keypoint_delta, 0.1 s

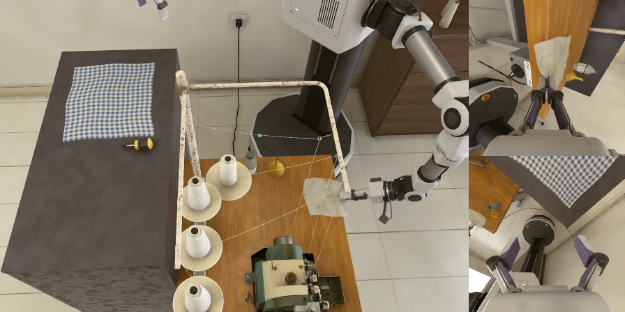R -237 727 936, 7 100 -6, -70 9 71, 96. L 376 1186 562, -86 49 11, -50 -87 -2, 2. Camera 1196, 0 85 52, 100 0 0

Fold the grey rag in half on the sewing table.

L493488498511519504509510503
